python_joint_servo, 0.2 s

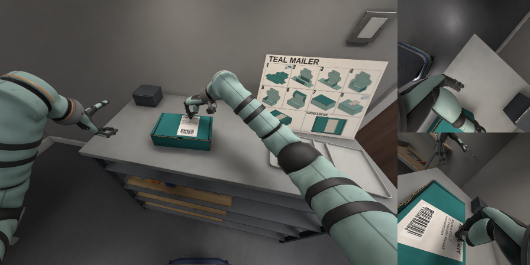R joints 81 23 -32 68 91 -84 7, 647 33 918, 6 12 -99, 46 88 14, 0, tips 11 42 102, 17 37 103, 3 39 103. L joints 48 53 4 119 113 -138 -105, 559 300 986, 91 -25 -34, 33 -9 94, 81, tips 12 10 103, 17 -87 105, 3 -90 105. Torso joints 155. Base. Head 0 31. Camera 210 1 1268, 70 0 -71, 0 -100 0
right.servo_j([1.422, 0.393, -0.561, 1.190, 1.589, -1.464, 0.125])
right.gripper.move(0.000)
right.move_thumb(0.011, 0.042, 0.102)
right.move_index(0.017, 0.037, 0.103)
right.move_middle(0.003, 0.039, 0.103)
left.servo_j([0.839, 0.926, 0.069, 2.083, 1.964, -2.407, -1.826])
left.gripper.move(0.081)
left.move_thumb(0.012, 0.010, 0.103)
left.move_index(0.017, -0.087, 0.105)
left.move_middle(0.003, -0.090, 0.105)
torso.move(0.155)
base.move(0.000, 0.000, 0.000)
head.move(-0.001, 0.549)

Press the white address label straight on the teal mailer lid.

right.servo_j([1.424, 0.399, -0.562, 1.208, 1.594, -1.474, 0.146])
right.move_thumb(0.018, 0.072, 0.079)
right.move_index(0.015, 0.016, 0.089)
right.move_middle(0.005, 0.028, 0.097)
left.servo_j([0.839, 0.929, 0.069, 2.086, 1.967, -2.406, -1.823])
left.move_index(0.017, -0.089, 0.104)
head.move(-0.003, 0.549)
